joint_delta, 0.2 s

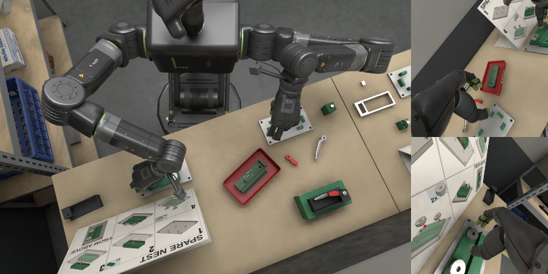R joints 132 19 -119 101 93 -97 138, 506 -137 68, 0 0 -100, 41 -91 0, 51, tips 15 14 124, 24 80 126, 7 80 126, -10 40 65, -22 40 58. L joints 139 74 -79 139 101 -95 63, 331 247 191, 0 0 -100, -100 7 0, 52, tips 15 -13 124, 23 -80 125, 6 -81 125, -10 -41 66, -21 -39 59. Torso joints 177. Base. Camera 574 45 1009, -23 0 -97, -1 100 0

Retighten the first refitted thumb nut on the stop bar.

R534527518534500494453501t500500500i500500500m500500500r500500500l500500501 L501499501499502499501499t500501500i500500500m500500500r500500500l500500500 B500500500
